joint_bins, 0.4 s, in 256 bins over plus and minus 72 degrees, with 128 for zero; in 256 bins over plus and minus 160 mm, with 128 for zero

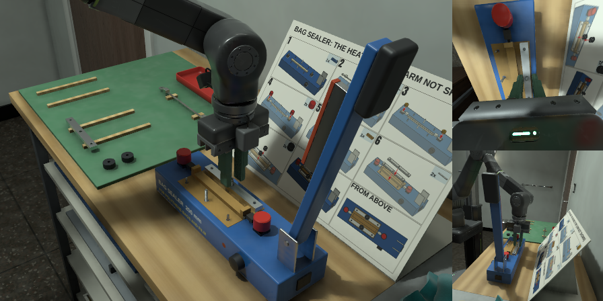R joints -76 51 68 0 61 70, 268 561 83, 0 0 -100, -9 100 0, 18. Torso joints 472. Base. Camera 816 198 571, -70 45 -55, 53 85 1

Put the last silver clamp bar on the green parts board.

128 128 129 127 126 129 42 128 128 128 128
